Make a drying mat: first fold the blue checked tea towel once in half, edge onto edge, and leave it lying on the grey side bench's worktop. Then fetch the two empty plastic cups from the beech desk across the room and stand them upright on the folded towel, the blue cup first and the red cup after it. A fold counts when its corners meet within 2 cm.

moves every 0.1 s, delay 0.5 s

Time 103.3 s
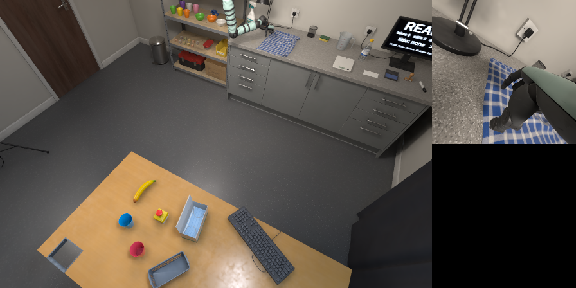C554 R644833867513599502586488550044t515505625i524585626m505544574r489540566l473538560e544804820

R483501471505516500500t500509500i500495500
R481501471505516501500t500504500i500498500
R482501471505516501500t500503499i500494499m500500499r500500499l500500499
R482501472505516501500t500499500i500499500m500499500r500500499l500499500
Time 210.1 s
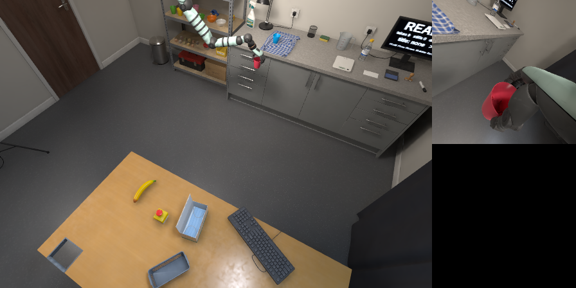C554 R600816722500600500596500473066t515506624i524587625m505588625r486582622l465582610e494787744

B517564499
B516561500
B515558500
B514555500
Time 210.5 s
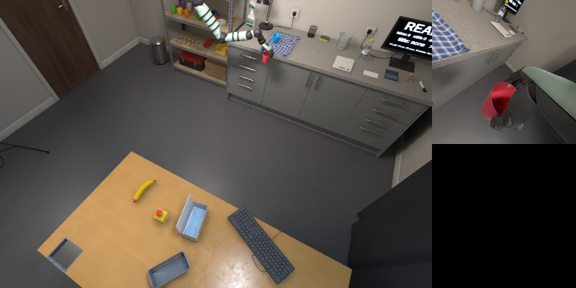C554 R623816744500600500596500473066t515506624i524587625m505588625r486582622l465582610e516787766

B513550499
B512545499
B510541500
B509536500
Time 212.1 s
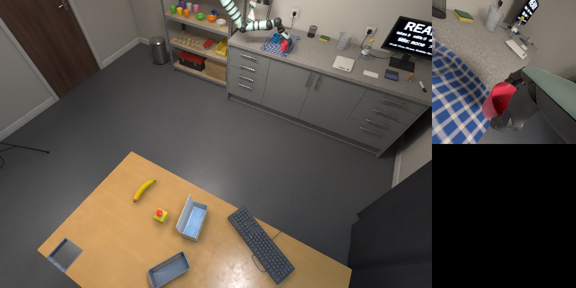C554 R670816790500600500596500473066t515506624i524587625m505588625r486582622l465582610e567787815

R492509539500493500500
R492513535500494500500
R494516527500495500500
R497516515
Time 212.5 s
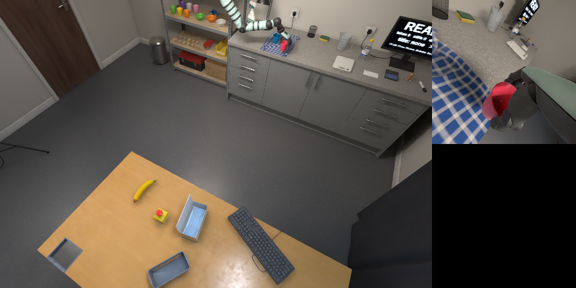C554 R670816792500600500597500475066t515506624i524587625m505588625r486582622l465582610e566787815

R500515505
R500514501
R500512500t501506500i500497500
R500507500
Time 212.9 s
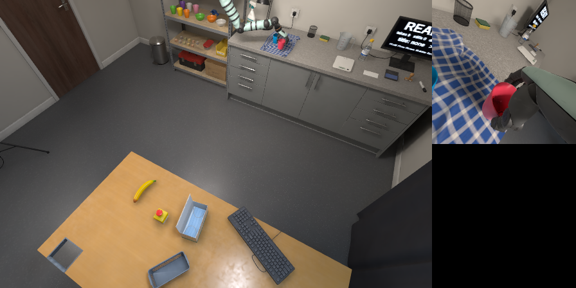C554 R666821807500600500599500483066t514506624i524587625m505588625r486582622l465582610e561792821

hold
hold
hold
Rt501503500i500499500m500498500
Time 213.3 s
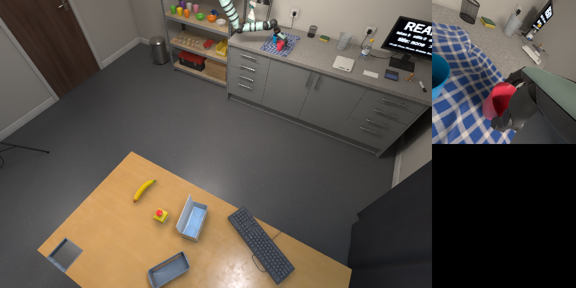C554 R666828810500600500599500485066t514506624i524587625m505588625r486582622l465582610e559793823

Rt499500500i500499500m500499500
Rt500499500i500501500m500501500r500501500l500501500
hold
Rt500499500i500502500m500502500r500502500l500502500
Rr500502500l500502500
Rt500495500i500505500m500505500r499506500l499504500
Rt500492500i501508500m500508500r499512500l498509498
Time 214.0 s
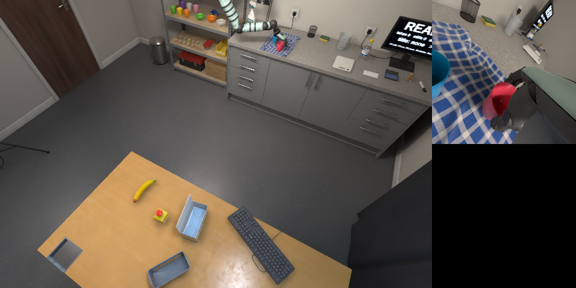C554 R666829810500600500599500485067t515506624i524587625m505588625r486582622l465582610e558793823

Rt500490500i501510500m500510500r499514500l498511497
Rr499511500l498509496
Rm500503500
hold
hold
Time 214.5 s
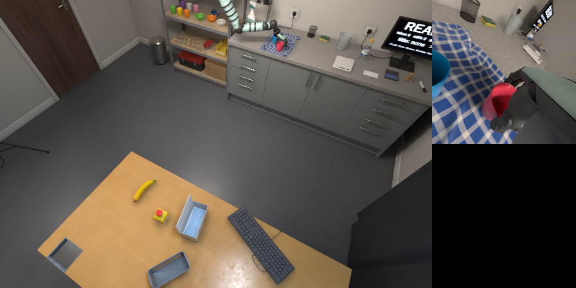C554 R666829810500600500599500485072t514503624i524590625m505591625r486585622l464586610e558793823

hold
R500491500t501499500i500501500m500501500r500502500l499504498
R500480500r500501500
R500466500t501496500i500504500m500504500r500504500l499506497
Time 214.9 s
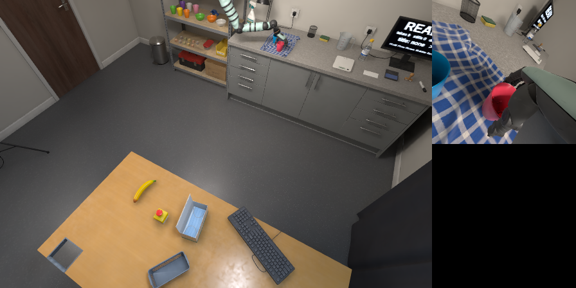C554 R666829810500600500599500485092t514493624i525600625m505601625r484600622l462594607e559793823

R496459500t500499500i500501500m500501500r500501500l499504498
R484459502499500497500t500497500i500503500m500503500r500503500l499505497
R469465505499500495500t500497500i500502500m500503500r500503500l499505498
R457475507499500493500
R454481507499500492500i500501500
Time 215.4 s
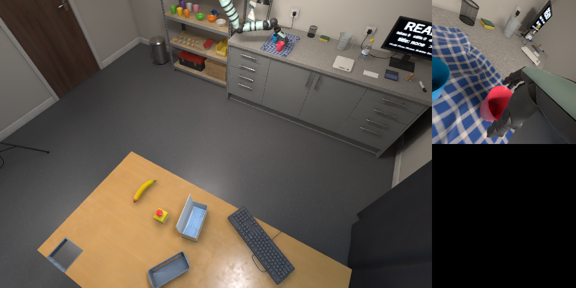C554 R666823810500600500599500485094t515492624i526601625m505601625r484601622l462596606e559793822

R453485508499500492500
R457487508499499493500
R466490506499500495500
R478494504499500497500
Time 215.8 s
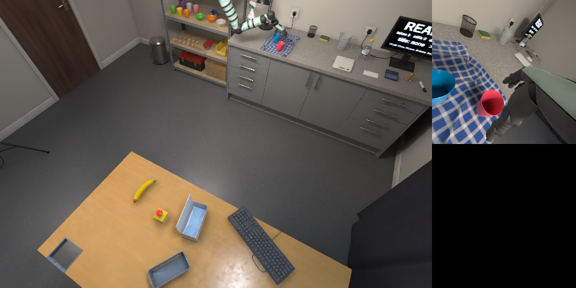C554 R657806811506600499599494485096t515488623i526605625m505605625r484606622l461600604e557794823

R489497501
hold
R500500501500500500500
hold
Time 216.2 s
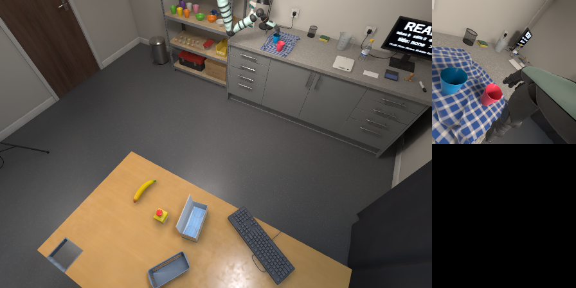C554 R638799814518598498597482485096t515488623i526604625m505606625r484606622l460602603e538802826

R500500500
hold
hold
hold
